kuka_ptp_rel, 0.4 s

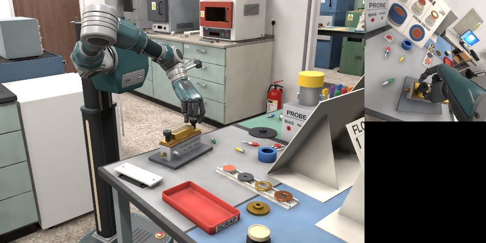R joints 122 32 -120 131 -112 81 -59, 450 -67 111, 0 0 -100, 93 -37 0, 6, tips -2 33 124, 31 63 126, 6 44 70, -10 41 63, -21 40 56. Torso joints 655. Base. Camera 1084 -1032 524, -54 77 -34, 82 57 -2

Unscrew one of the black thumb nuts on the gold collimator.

GRIP(12.7)
SET_thumb({thumb_x 14.8, thumb_y 1.4, thumb_z -0.2})
SET_index({index_x -12.7, index_y -0.8, index_z -0.4})
